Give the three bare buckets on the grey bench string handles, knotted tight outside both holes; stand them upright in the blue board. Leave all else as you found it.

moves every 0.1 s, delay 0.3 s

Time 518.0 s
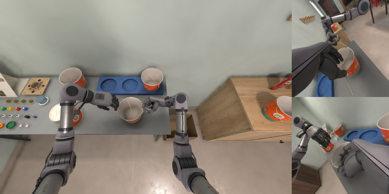C562 R495653307431535437438515577000t514541608i521549609m505545565r488542557l472540552e541647238 L448648309513599501401513492030t515476625i522431625m505431626r487431621l467430609e408638241 E500562

Lt500522496i502482496m500508470r500513458l504523455
Lm500500484r500503473l501508466
Lm500500494
Lm500500496r500500496l500499495
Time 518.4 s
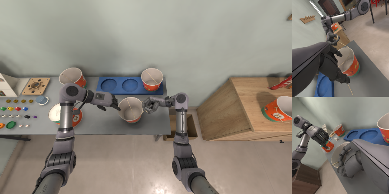C562 R495653307431535437438515577000t514541608i521549609m505545565r488542557l472540552e541647238 L448648309513599501401513492061t515505625i525401627m505457585r489460585l473460586e408638241 E500562

Lr500500498
B498496506
Ll500500499 B494488519
L501501499 B490478534
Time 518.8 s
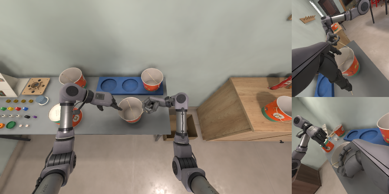C562 R495653307431535437438515577000t514541608i521549609m505545565r488542557l472540552e541647238 L448648309513599501401513492070t515512623i526398626m505457575r489460567l473463561e408638241 E500562

B486470548
B482463560
B480457568
B480455571
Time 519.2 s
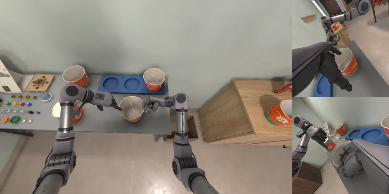C563 R497655310431535437438515577000t514541608i521549609m505545565r488542557l472540552e544650242 L450651313513599501401513493070t515513623i526398626m505457574r489460566l473463560e411641244 E500562

B480454572
B481456570
B483461562
B485468552
